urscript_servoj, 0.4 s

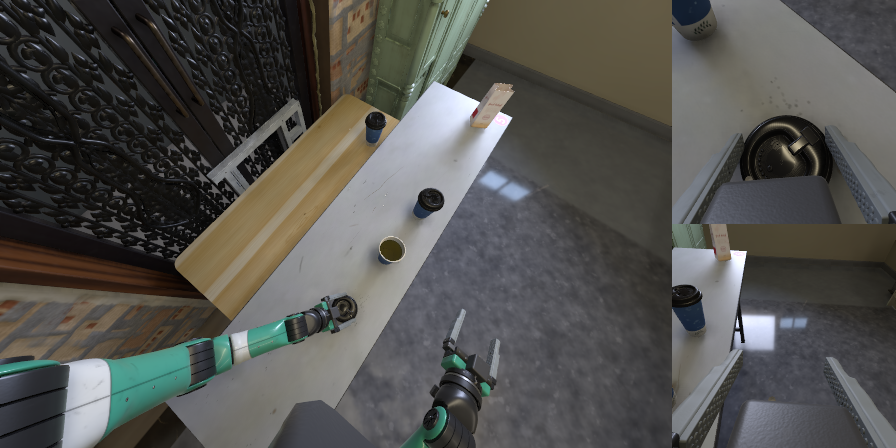R joints 8 -12 122 0 -49 0, 413 -258 1037, 87 -12 -47, -14 -99 0, 80. L joints -36 -9 70 -4 -21 5, 279 7 776, 55 -36 -75, -55 -83 0, 80. Torso joints 409. Base. Camera 245 34 1619, 29 22 -93, 60 -80 0
servoj([0.1387, -0.2065, 2.1341, -0.0032, -0.8490, 0.0007]) # right
rq_move(0) # right
servoj([-0.6211, -0.1496, 1.2286, -0.0693, -0.3641, 0.0925]) # left
rq_move(0) # left
set_torso([0.409])
set_base([0.000, 0.000, 0.0000])

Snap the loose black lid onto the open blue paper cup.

servoj([-0.6264, -0.1509, 1.2298, -0.0789, -0.3645, 0.1055]) # left
rq_move(22) # left
